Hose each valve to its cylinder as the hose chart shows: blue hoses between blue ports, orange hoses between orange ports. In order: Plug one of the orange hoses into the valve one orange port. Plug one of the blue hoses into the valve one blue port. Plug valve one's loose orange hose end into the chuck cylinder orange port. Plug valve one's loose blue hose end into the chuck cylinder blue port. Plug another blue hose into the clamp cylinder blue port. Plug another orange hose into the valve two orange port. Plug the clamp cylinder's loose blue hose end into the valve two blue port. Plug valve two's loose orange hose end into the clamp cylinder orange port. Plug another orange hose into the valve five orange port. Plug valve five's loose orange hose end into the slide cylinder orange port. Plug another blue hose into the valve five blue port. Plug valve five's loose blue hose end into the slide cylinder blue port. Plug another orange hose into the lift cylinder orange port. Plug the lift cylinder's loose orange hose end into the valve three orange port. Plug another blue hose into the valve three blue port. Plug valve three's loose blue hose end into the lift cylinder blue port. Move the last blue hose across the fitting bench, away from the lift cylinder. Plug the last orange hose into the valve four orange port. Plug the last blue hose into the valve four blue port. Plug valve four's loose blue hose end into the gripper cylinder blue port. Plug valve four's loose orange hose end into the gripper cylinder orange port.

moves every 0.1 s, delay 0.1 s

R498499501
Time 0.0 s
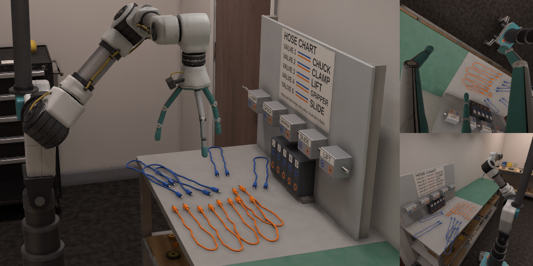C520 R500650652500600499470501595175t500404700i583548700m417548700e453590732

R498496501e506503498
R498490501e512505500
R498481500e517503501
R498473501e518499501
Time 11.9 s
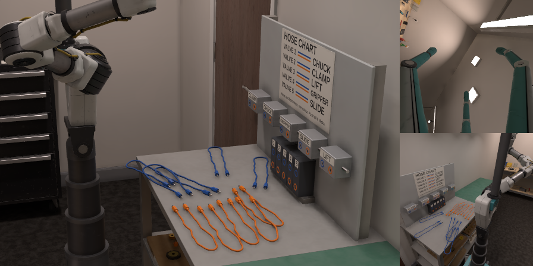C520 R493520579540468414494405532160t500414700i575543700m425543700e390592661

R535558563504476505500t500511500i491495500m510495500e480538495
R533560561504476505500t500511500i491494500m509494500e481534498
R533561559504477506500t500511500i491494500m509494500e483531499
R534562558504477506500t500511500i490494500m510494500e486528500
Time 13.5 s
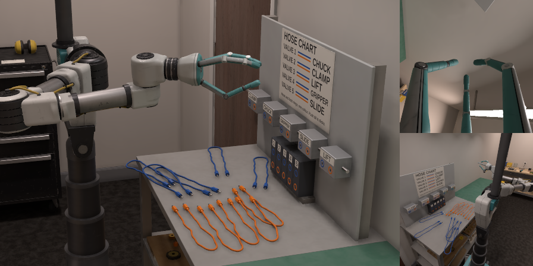C520 R541609664599498486500401516043t500470698i523513698m477514698e383632655

R519567561497486509500t500491502
R517567561497488509500
R515568561496489509500m499501500
R512568562495489509500
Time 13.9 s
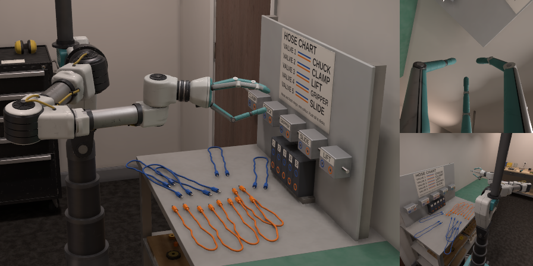C520 R548633685600508502507402519059t500464699i531518700m469518699e392638652

R510568563495489510500
R508567563494490510500
R506567563493491510500e553487493
R503567563493491511500e562477495
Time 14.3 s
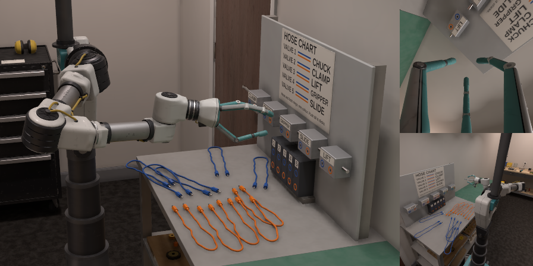C520 R552657707597518513514405526060t500463700i531518700m469518699e405642650

R499567563492491512500e569475499
R496565563491491512500e572483504
R494562562490490513500
R493558560490489513500
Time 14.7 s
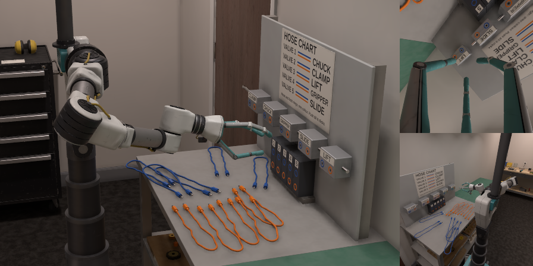C520 R552681729592532521523410537060t500463700i531518700m469518699e429635649

R492552556490487514500
R491545552490486514500
R491539549489484513500
R492533545489482513500
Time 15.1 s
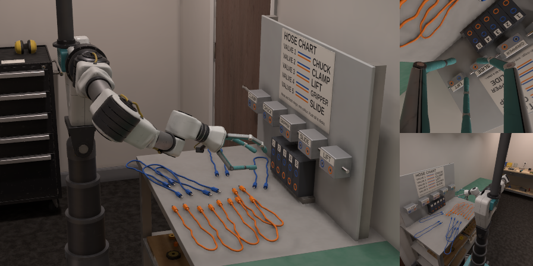C520 R550702749583549528530419551060t500463700i531518700m469518699e451636654

R493527542488480513500
R495521538488479513500
R495517536488478512500
R497514533488477511500
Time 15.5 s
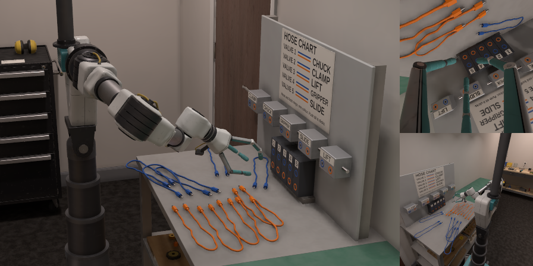C520 R547714764566565537528432568060t500463700i531518700m469518699e464637660

R497511531488476510500
R498508529487475510500
R498506528487475509500
R499504527487476508500
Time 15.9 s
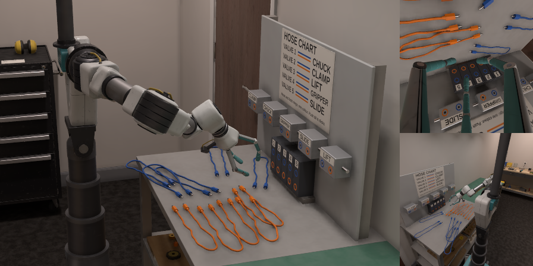C520 R545720775546578543514446583060t500463700i531518700m469518699e475634666

R499503524487477506500e532484527
R499502522488478505500e528488528
R499502520489480505500e526491528
R499501515492487503500e519491521
